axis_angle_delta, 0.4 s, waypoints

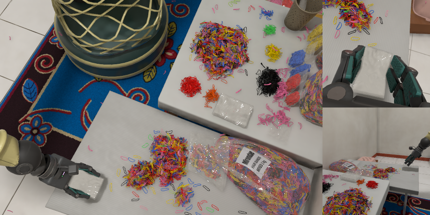R 752 -311 23, 39 38 -84, 71 -71 1, 58. Camera 892 -132 892, -31 15 -94, 39 92 2

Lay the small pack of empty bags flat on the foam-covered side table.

position: 0.0 -1.5 -3.9; rotation: -0.56 -0.51 -0.65 0.2; gripper: 5.8
